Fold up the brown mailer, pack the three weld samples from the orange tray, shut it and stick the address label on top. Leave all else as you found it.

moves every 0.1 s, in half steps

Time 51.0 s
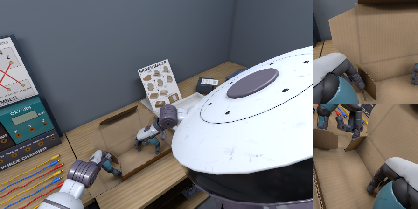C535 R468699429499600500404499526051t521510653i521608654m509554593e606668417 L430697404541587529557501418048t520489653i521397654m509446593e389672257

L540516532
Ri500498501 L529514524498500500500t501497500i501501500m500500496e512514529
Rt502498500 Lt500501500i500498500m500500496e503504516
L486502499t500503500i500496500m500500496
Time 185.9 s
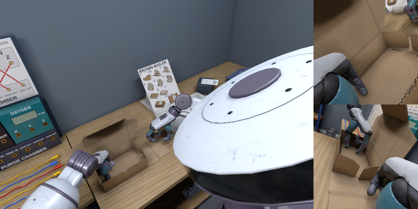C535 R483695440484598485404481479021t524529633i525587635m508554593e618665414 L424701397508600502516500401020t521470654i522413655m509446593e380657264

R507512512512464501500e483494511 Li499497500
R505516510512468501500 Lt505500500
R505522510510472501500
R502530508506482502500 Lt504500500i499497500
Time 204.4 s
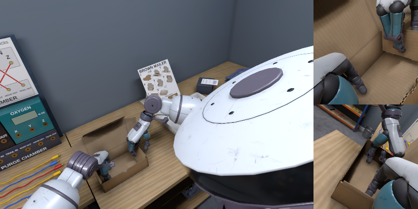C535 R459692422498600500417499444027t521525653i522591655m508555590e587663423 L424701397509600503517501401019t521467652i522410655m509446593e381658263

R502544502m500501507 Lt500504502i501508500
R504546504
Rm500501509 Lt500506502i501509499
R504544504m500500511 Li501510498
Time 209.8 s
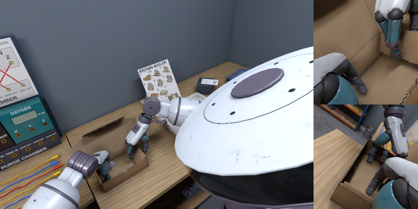C535 R458693421499600501418499443033t522523653i521600654m509553582e585664423 L424701397509600502516501401022t521470652i522410654m509446593e381658264

R492540500i500497500m500503517 Lt501521502
Ri500497500m499503518 Li499494501
Ri500497500m499504518 Lt501520502i499495501
Ri500497501m499505516 Li499496501
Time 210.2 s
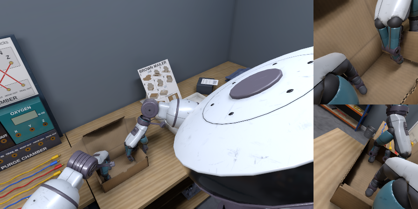C535 R457696420500600501418500443032t522524653i522596654m508555595e584666422 L424701397509600502516501401022t521470653i522410655m509446593e381658264

Ri500497501m499504511
Ri500497500 Lt500518502i499496501
Rm499502509 Li499497501
Rm500499505
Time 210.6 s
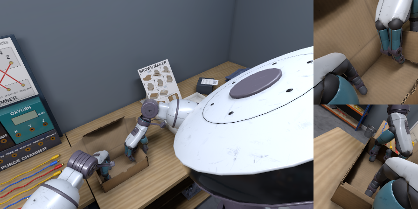C535 R457696420500600501418501443032t522524653i522593655m507560603e584665422 L424701397509600502516501401022t521471653i522411655m509446593e381658264

Rm500498502 Lt500517502i499498501
Rm501496502 Lt500516502
R500510508t499497500i499503500m501496499 Li499498501
R500500508t499496500i499504500m501495499 Lt500515502
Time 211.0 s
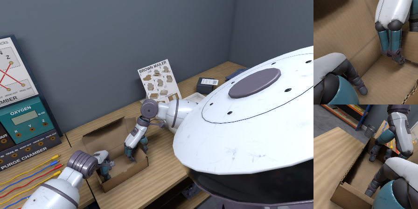C535 R456697420501600501418501443032t522523653i522593655m508560603e583665422 L424701397509600502516501401022t521471653i522412655m509446593e381658264

R500490508t500496500m500495497 Lt500514502
R500486508i500502500m500495496 Li499498500
R502488508m500496496 Lt500513502
R505490510m500497496 Lt501512502i500499500
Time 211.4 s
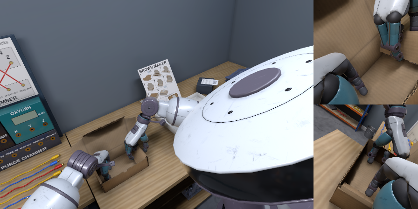C535 R457693420501600500418501443035t521520653i521597655m508555600e584664423 L424701397509600502516501401022t521471653i522412655m509446593e381658264

R507492512m500496495
R509498514m500497495 Lt501512502
R509506514i500499500m500497495 Li499500500
R505516512m500499496 Lt500511502i499501500
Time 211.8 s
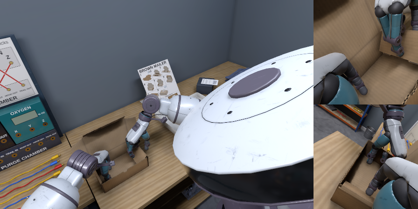C535 R459691421500600500418500443035t522519653i521599655m508552596e585663423 L423701397509600502516500401022t522471654i522412655m509446593e381658264

R503524510i500496500m500500497
R500528508m500501497 Li500502500
R500534508i501495500m501501499 Lt501512501i500503500
R500538508 Li500504500
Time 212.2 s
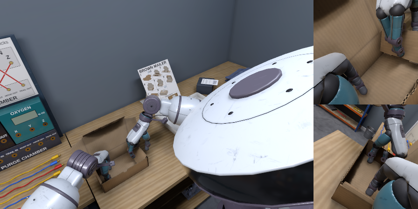C535 R459692421500600500418500443035t522519653i521597655m508553588e586664423 L424701397509600502516500401021t521470654i522411655m509446593e381658264

R500540508m500501501
R502540508 Li500505499
R502540508 Lt501511501
R505538510m500500507
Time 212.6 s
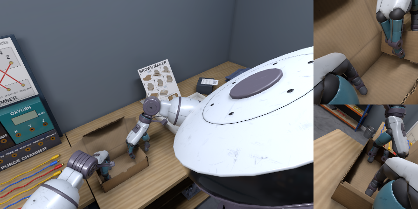C535 R459693421499600501418500443036t522519653i522595655m509556583e585664423 L424701397509600502516501401022t521470653i522411655m509446593e381658264

Rm500499509 Li500506499
Ri500499500m500499510
Ri499499499m500499511 Lt500509502i500507499
Rm500499512 Lt501509502
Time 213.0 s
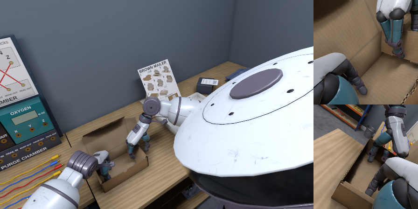C535 R459693421499600501418500443036t522519653i522596655m509556584e585664423 L424701397509600502516501401022t521471653i522412655m509446593e381658264

Rm500499513 Li501508499
Rm499499513 Lt501509502
Rm499500514 Lt501508502i501509499
Ri500496500m499500514
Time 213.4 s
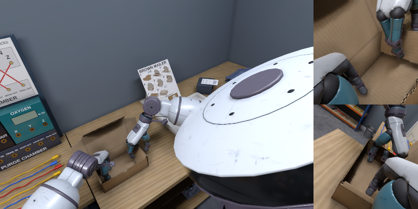C535 R459693421499600501418500443036t522519654i521598654m509554586e586664423 L424701397509600502516501401021t522470653i522412655m509446593e381658264

Rm500501515 Li501509499
Rm500501516
R502542508i500498500 Li501509499
R500536506t500504500i501499500m499502508 Li501509498
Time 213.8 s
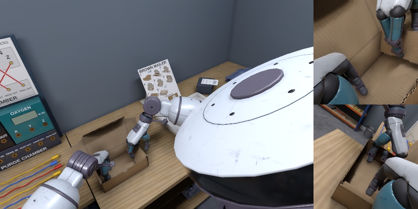C535 R459693421499600502418500443035t522519653i521598654m509552588e586664423 L424701397509600502517501401020t522470653i522413655m509446593e381658264

R496528504t500505500i501500500m499502506 Lt501508501i501510498
R494520502m499502505
R490510501t500504500e496496502 Li500502500
R488506499t500504500 Li499500500
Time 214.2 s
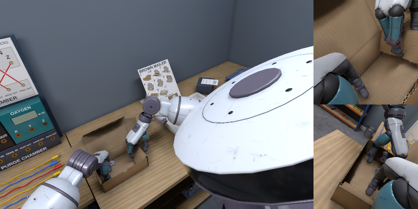C535 R459692421500600501418500443031t522524654i522598654m508553588e585664423 L424701397509600501517499401016t522470652i523421653m509446593e381658264

R488506499 Li499498501
R490506499t500504499 Lt500507502i499496501
R490504501t500504499 Li498495501
R490504501t499503500 Li498494502
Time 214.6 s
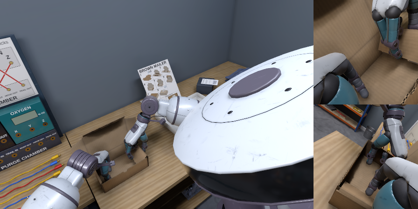C535 R457692420500600500418500443026t522529653i522598654m508554593e584663423 L424701397509600501517499401016t522469652i523421653m509446593e381658264

R490506501 Li498493502
Rt500502500 Lt500508503i498491502
R496508504t500500499i500498500 Li498490502
R498508506t501514497i501484499m500500498 Li498489502
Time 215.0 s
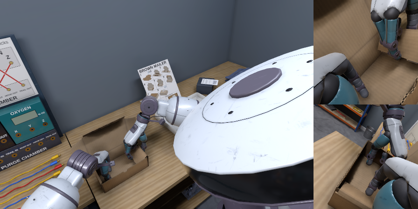C535 R456692420500600500418500443026t521530653i522598654m508554593e583664423 L424701397509600501516499401015t522468653i523420654m509446593e381657264

R500508508t502527492i503471495m501499496 Li498488502
R500506508t504533489i505467492 Li498487501
R500506508t503528490i503479494m500500496 Lt500511501i497486501
R498506506t504533488i502486496m500500496 Li497486501
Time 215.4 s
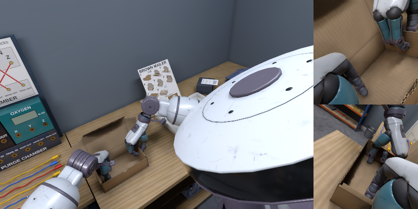C535 R458692421501600500418500443000t522542651i525571650m509554588e584663423 L424701397509600500516499401017t521468654i523416654m509446593e381657264

R500506506t504532488m500500496
R500506506t504532487i502486495m500500496 Lt500511502i497487502
R496508504t504531487i503482493m500500496 Lt500511502
R496508504i503480493m500500496
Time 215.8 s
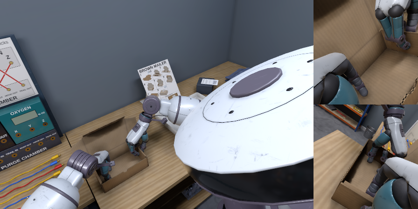C535 R459692421500600500418500443000t522548650i524573651m509555583e585663423 L424701397509600501516499401017t521468653i523416654m509446593e381657264

Rm500500496 Li497486502
Ri504479492m500501497 Lt500512502
Rt505528488
Lt500513501i497485501
hold
Rt505527488 Li497484501
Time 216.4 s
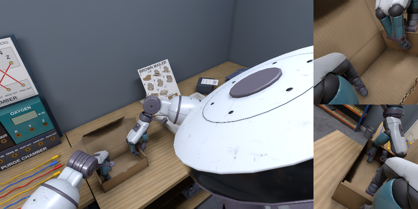C535 R459692422500600500418500443000t522550651i525573652m509556579e586663423 L424701397509600501516500401018t521469653i523416654m509446593e381658264

R494514502t504522491i502484494 Lt500513502
R496522502t504518493i501488496
R496528502t503515494i500490497 Li497483502
R496534504t503513495i500492497
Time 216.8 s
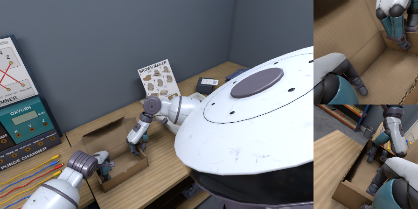C535 R459693422500600500418500443000t522550651i524573652m509556579e586664423 L424701397509600502516500401018t521468653i523415654m509446593e381658263

R496536504t501512496
R494538502t501511497i501492498 Lt501514502
Rt501510497i501493499
R496534504i501494499 Lt501515502
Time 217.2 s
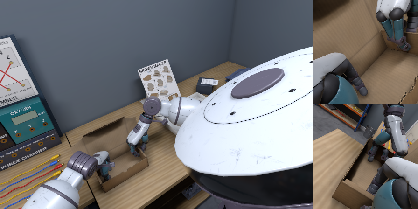C535 R459694422499600500418500443000t522548651i524573652m509556577e586664423 L424701396509600502516501401018t521468653i522414655m509446593e381658263

Li497484501
Ri501495498
hold
R496536504t501510497 Lt501516502
R496538504
R498542504
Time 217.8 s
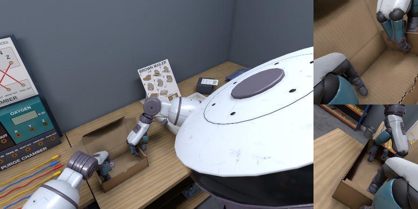C535 R459694422499600501418500443000t522548652i525572652m509557576e586664423 L424701396509600502516501401018t521468652i522414655m509446593e381658263

R498544504
Ri500496499
Lt502517503
hold
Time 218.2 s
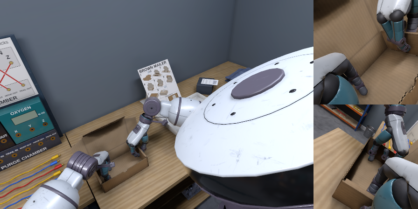C535 R459694421500600501418500443000t522548652i524572652m509557576e586664423 L424701397509600502516501401020t521468653i522411655m509446593e381658263

hold
Li498490501
Li498491501
Rt501509497i500498500 Li498492501
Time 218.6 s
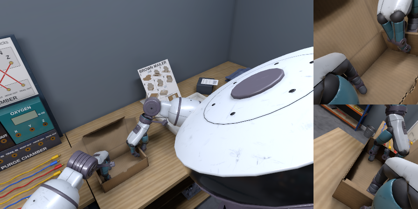C535 R459695422500600501418500443000t522547652i524572652m509557576e586664423 L424701397509600502516501401021t522469653i522409655m509446593e381658264

R498542504t501508498i500499500 Lt501517502i498493501
R498544504t501507498i500500501 Li498494501
R498546506t500506498i500501500 Li499495501
R500548506 Lt502517501i499495500
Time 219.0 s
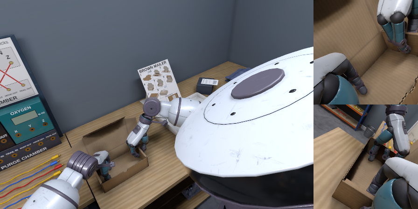C535 R459695421499600501418500443000t522546652i524573653m509557575e586664423 L424701397509600503516501401021t521469653i522410656m509446593e381658263

R500550506 Li499496500
Rt500507498 Lt501518501i499497500
Rt500507498i499501500 Li499498500
Rt500507498 Lt501516502
Li499499500
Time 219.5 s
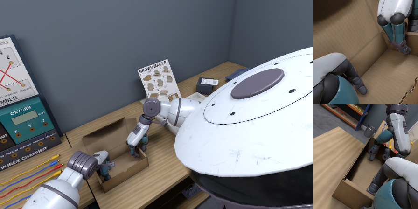C535 R459695421499600502418501443000t522545652i524574652m509556575e586665422 L424701397509600503516501401022t522470653i522410655m509446593e381658263

Rt500506498i500501500
R494508508498500500500 L494508508498500500500i499500500
Lt501515502i500501500
R494510506498500500500t500507498 Li500502500
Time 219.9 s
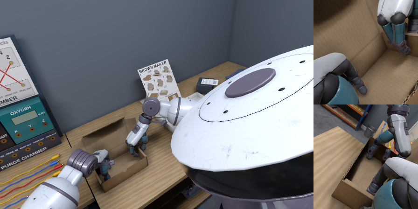C535 R458695422499600502418500442000t523546652i524575652m509556577e586665423 L423701398509600501516500401034t523482655i522411655m509446593e381658264

Rt500506499 Lt499499500i500503500
L500510496502500500500t499496500i500503500
Lt499494500
R500518500i500499500 L498516500t499493500
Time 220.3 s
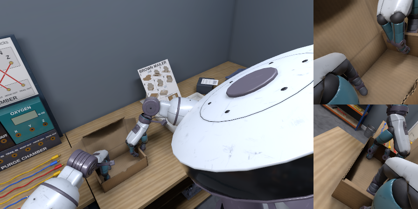C535 R458695422499600502418501442000t523547652i524575652m509556577e585664423 L423701398508600502517500401030t522480655i522413655m509446593e381658264

R504536500496502498500t500506498 L500536496t499492499
R506552500494504496500 L502556492502500498500t499490499
R506554500 L502558492t499489499
L498558498t499489499
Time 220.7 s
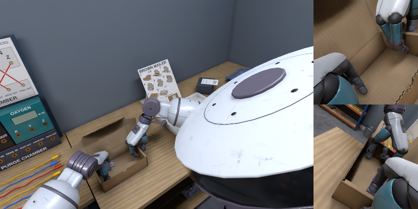C535 R458695422499600501417500444000t521545652i524574652m509557575e585665422 L424701396509600502517501401026t521475654i522410655m509446593e381658263

Lt500490499i501504499
Rt501508498 Lt500490499i501505499
R506550506494500498500 Lt500489499i501506499
Lt500488499i501507499
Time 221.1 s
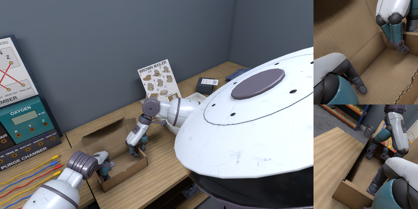C535 R458695422500600501418500443000t521545652i524574652m509557575e585665422 L424701396509600502517500401026t521474653i522410655m509446593e381658263

Li501508499
R495510510498500500500 L495508510498500500500t500487499i501509499
Lt501486499i502510499
Ri500499500 L496510508t500498500i501510499
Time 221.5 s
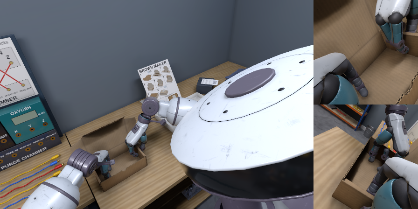C535 R457695423500600501418500443000t522546652i524574652m509556576e584665423 L423701398509600500517499402011t521463653i523418654m509446593e381658265

Lt500506500i500501500
Lt500508500i500499500
Lt500508500i500498500
R506530500 L500526498t500506501i500497501
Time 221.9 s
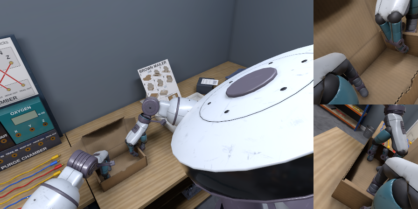C535 R457695423499600501418500443000t522546653i524574652m509556577e585665423 L423701397509600501517500401015t522468652i523418654m509446593e381658264

R512548497496502496500t500508498 L500548494500502500500t500506501i499497501
R514552497 L500554492i499495501
R512552497
L498554498t500509503i499496501
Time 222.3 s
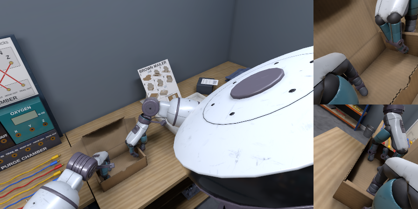C535 R458695422500600501418500443000t520546653i524574652m509557575e584665422 L423701397509600503516502401015t522466651i523416654m509446593e381659263

Lt499510503
Lt499511503
Lt499512503i498496501
Lt499513503
Lt499514503
Lt500515503i499495501
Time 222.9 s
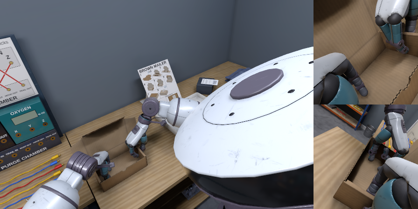C535 R458695422500600501418501443000t519546653i524574652m509557575e584665422 L424701397509600503516501401014t521465652i523416655m509446593e381659263

Lt500516503
Lt500517503
Lt499518503i498494501
Lt499519503
Lt500520503i498493501
Lt500521503
Lt500522502
Lt500523502i498492501
Lt500524502
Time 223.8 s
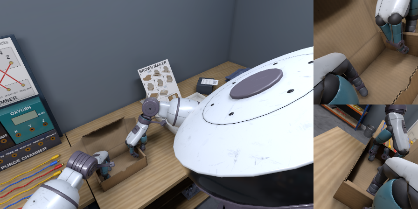C535 R458695422500600501418501443000t519546653i524574652m509557575e584665422 L423701397509600502516501401015t521466652i523416654m509446593e381659264

Lt500524502
Lt500525502i498491501
Lt500526502i498490501
hold
Lt500527503i498489502
Lt500528503
hold
Lt499529502i498490501
hold
Lt499530501
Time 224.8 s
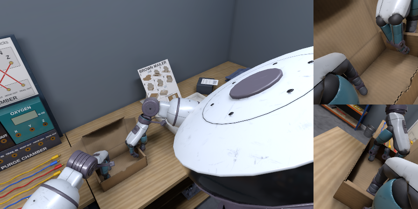C535 R458695422500600501418501443000t519546653i524574652m509557575e584665422 L423701397509600502516501401018t522467653i522412655m509446593e381659264

Li498493501
hold
Lt499530500
Lt499530500i498494500
Lt499530500
hold
Lt499526501
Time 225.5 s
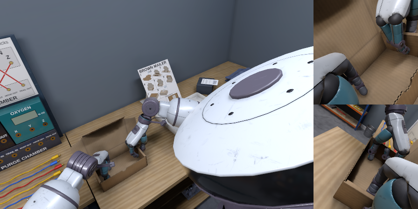C535 R458695422500600501418501443000t519546653i524574652m509557575e584665422 L423701397508600503516501401022t522471652i522413655m509446593e381659263

hold
Lt499524502i499495501
hold
Lt499523502
hold
Lt499522502i499496500
hold
Li499497500
Lt499521502i499498501
hold
Li499499501
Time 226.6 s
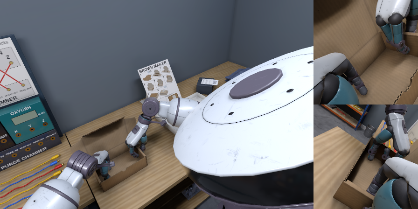C535 R458695422500600501418501443000t519546653i524574652m509557575e584665422 L423701397508600502516501401022t522471653i522412655m509446593e381659264

Lt499520503
Lt498519502
Li499499500
Li499500500
Lt498519502
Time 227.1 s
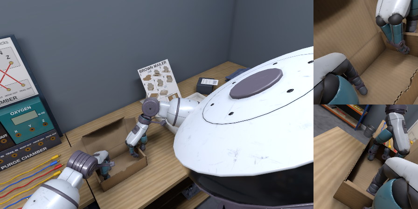C535 R458695422500600501418501443000t519546653i524574652m509557575e584665422 L423701397509600502516500401021t522470653i522412655m509446593e381659264

Li500501500
Lt499518502
hold
Li500502500
hold
R508550506t504514496i501494499m500499504 Li500503500
R504548506t504522492i502487496 Lt498517501
Ri502487496
R504548506t504523492i502487496 Li500504499
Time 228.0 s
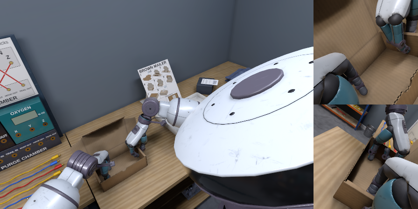C535 R458695422500600502418501443000t519546653i525571652m509557575e584665422 L423701397508600502517501401021t522470653i522412655m509446593e381659264

R494508508498500500500m500499503 L494508508
hold
R494510506498500500500i502487495 L496508506502500500500t499510501
Lt501495500i500499500
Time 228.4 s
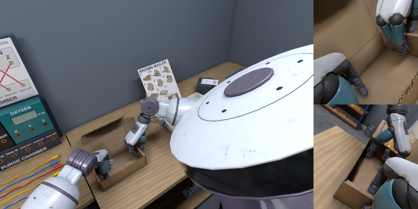C535 R457695423500600502418501443000t520547653i525571653m509557577e584665423 L423701399509600501517500401034t520484654i523416654m509446593e381659265

R502510500 Lt501492500
Lt501491499
R504522500496502500500 L502526498t501489499
R508540498494502500500 L506550492t501488499
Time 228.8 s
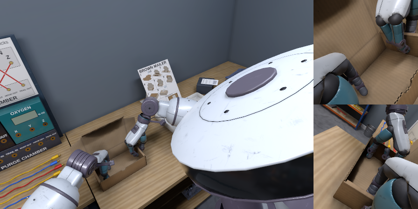C535 R457695423500600502418501443000t520547653i525571653m509557576e584665422 L423701398508600502517500401029t520480654i523414654m509446593e381659264

R508544500492502498500 L506556492t501487499
R504544500 L502558496t502488499
R504544500496500498500 Lt503490499
R504546500 Lt503490499
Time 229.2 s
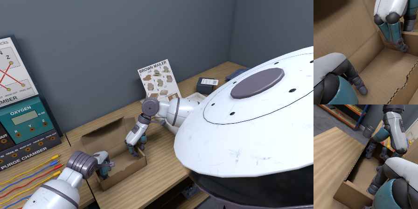C535 R457695422500600500417500444000t519546653i525570653m509557576e584665422 L423701396509600501517500401024t520474653i522413654m509446593e381659263

Lt504489500
Lt504488500
R504548502 Li500503501
Lt505488499
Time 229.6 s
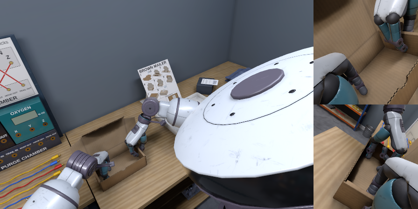C535 R457695422499600501417500444000t519546653i525570652m509557576e584665422 L423701396509600501516500401023t519473654i522413655m509446593e381659264

Lt505487499
Lt505487498i500503500
Rt504521493i502489496m500499502 Lt505486498
R502540504t502509497i501495498m500500502 L500556506t506486498i500504499
R500530508t500499500i500501500m500500501 Lt506485498
